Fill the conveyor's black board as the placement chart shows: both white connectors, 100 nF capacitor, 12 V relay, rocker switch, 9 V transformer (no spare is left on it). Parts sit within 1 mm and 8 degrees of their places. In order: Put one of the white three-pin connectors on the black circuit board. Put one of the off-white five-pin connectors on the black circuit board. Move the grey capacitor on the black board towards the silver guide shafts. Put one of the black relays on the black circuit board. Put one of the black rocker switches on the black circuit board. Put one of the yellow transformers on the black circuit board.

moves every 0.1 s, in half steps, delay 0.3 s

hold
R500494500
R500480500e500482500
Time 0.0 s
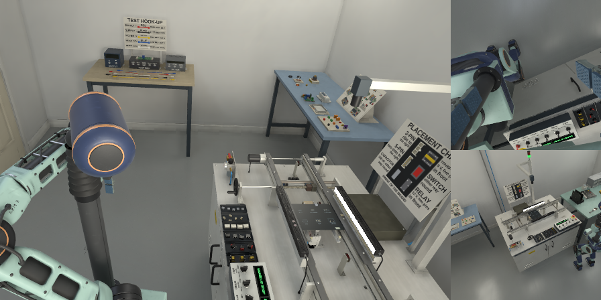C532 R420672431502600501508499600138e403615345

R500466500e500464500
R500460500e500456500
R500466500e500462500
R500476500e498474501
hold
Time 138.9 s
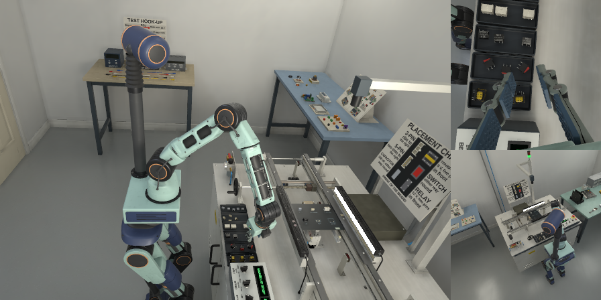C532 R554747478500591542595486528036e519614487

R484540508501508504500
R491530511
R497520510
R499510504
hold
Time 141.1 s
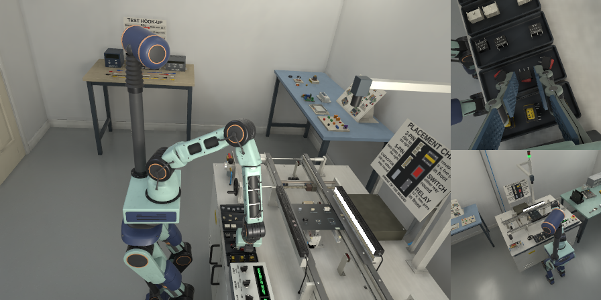C532 R547764481500589546600498502028e527624484

R500502500
hold
hold
R500500500500500500489
hold
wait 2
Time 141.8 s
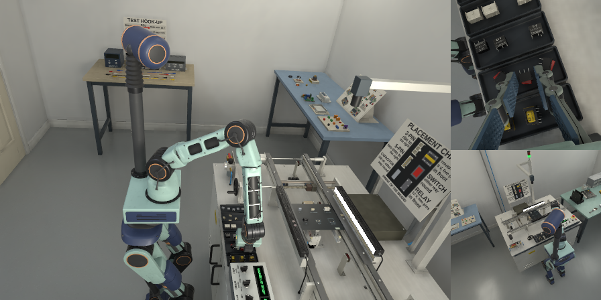C532 R547765482500589546600498502028e527625484

R500500500500500500495
hold
hold
R501490496
R502476495
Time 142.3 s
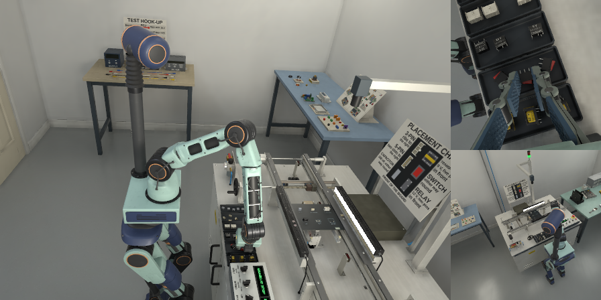C532 R547765482500589546600498502020e527625484

R511460502
R524450515497498499500
R540450537493488492500
R552456558488478483500
R553464568480462473500
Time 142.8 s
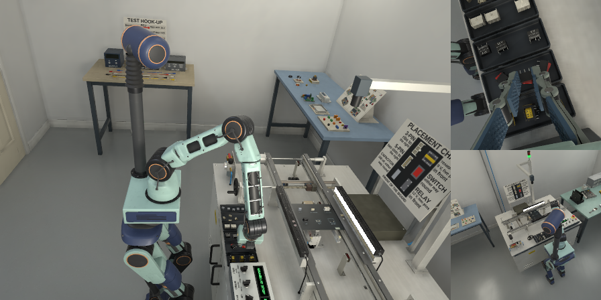C532 R548758482501589545600498502020e525621485

R546472571474450469500
R539474569474442467500
R531474565472438469500
R526476563471436472500
R521478567473436476500
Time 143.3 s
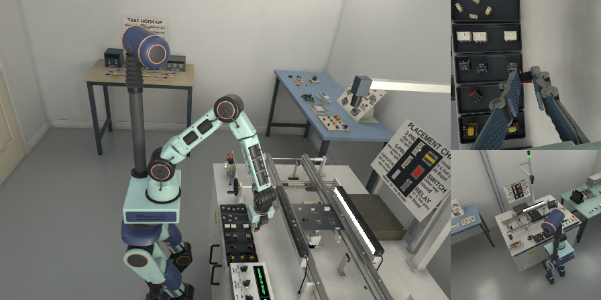C532 R562747500509595529588479542020e514607503

R511478568471436478500
R499478570468434481500
R486478570467434484500
R476478570466436486500
R466478567464438489500
